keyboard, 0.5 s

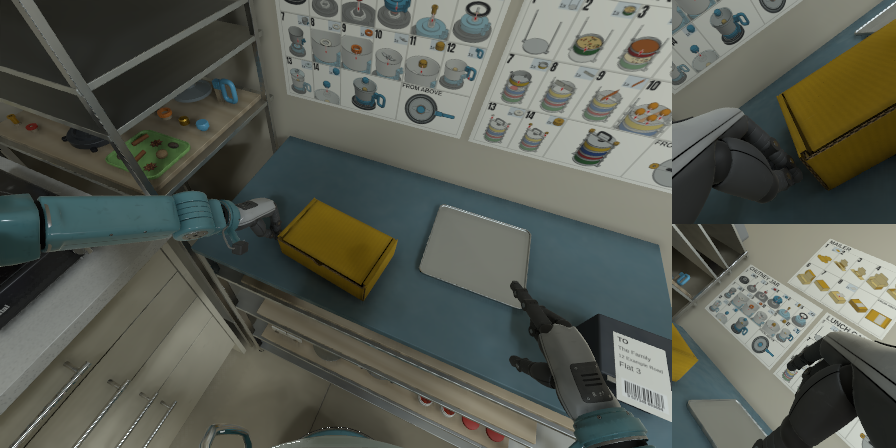R 272 470 174, -6 70 71, -6 -71 70, 72, tips 16 -12 123, 16 106 124, 6 43 75. L -140 586 425, 21 98 2, -47 12 -88, 0, tips 13 -49 121, 21 -47 124, 4 -50 125. Base. Head 0 52. Camera 621, 0 79 62, 100 0 0

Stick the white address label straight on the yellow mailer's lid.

R> d21 f7 s28 i2 e4 x16 thumb -1 13 1 index -1 -14 2 L> d10 s7 q1 thumb 0 1 1 index 0 -1 0
